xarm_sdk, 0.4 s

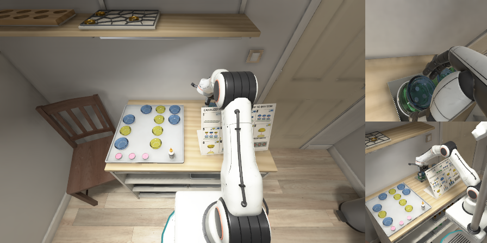R 788 -61 69, 2 -1 -100, 67 -74 2, 96, tips 21 7 176, 34 125 178, 9 125 178, -14 57 93, -30 56 84. Base. Head 0 50. Camera 19 156 828, 64 0 -77, 0 -100 0
arm.set_servo_cartesian([788.3, -61.0, 69.5, 178.9, -0.6, 41.9])
arm.set_gripper_position(599)
arm.move_thumb(21.2, 7.5, 176.3)
arm.move_index(33.5, 124.6, 178.4)
arm.move_middle(9.3, 125.1, 177.9)
arm.move_ring(-14.1, 56.9, 93.2)
arm.move_little(-29.9, 55.5, 84.2)
base.move(0.0, 0.0, 0.0)
head.move(-0.1, 50.5)

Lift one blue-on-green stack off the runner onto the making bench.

arm.set_servo_cartesian([788.3, -60.5, 76.9, 178.9, -0.6, 41.9])
arm.set_gripper_position(600)
arm.move_thumb(21.3, 7.6, 176.4)
arm.move_index(33.5, 124.7, 178.4)
arm.move_middle(9.3, 125.3, 177.9)
arm.move_ring(-14.1, 57.0, 93.6)
arm.move_little(-29.6, 55.6, 84.2)
base.move(0.1, -0.1, 0.0)
